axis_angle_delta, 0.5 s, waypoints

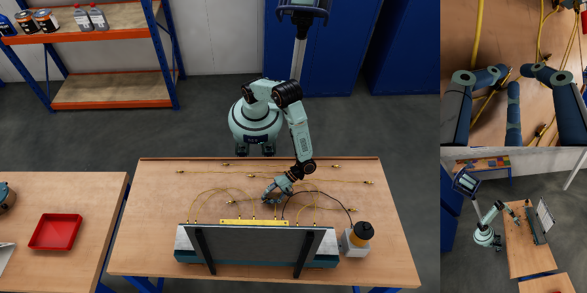R 507 41 29, 41 -73 -54, -62 -66 42, 20, tips 0 -18 147, 16 9 147, -15 9 146. Base. Camera 1204 -18 1310, -62 -11 -78, -6 99 -10

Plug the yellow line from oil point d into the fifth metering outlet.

position: 0.5 0.6 -0.9; rotation: 0.00 0.00 -1.00 1.0; gripper: 2.0; thumb: 0.0 0.0 0.0; index: 0.0 0.0 0.0; middle: 0.1 0.0 0.0
